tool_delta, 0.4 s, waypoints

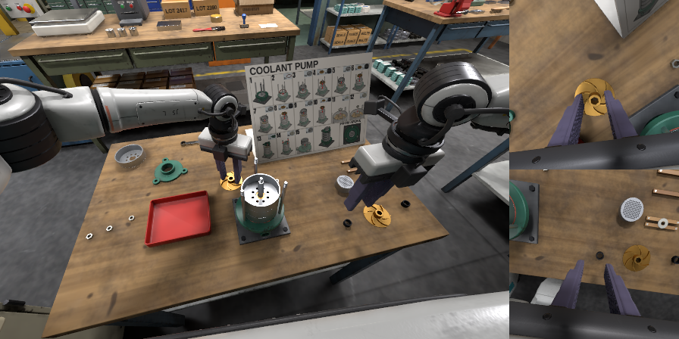R 237 385 222, -1 100 0, 98 1 21, 36. L -75 482 368, -1 100 0, 95 1 -30, 36. Base. Head -7 50. Camera 503, 0 77 64, 100 0 0

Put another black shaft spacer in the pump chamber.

R496514563499500500500 L500500500 B500500500
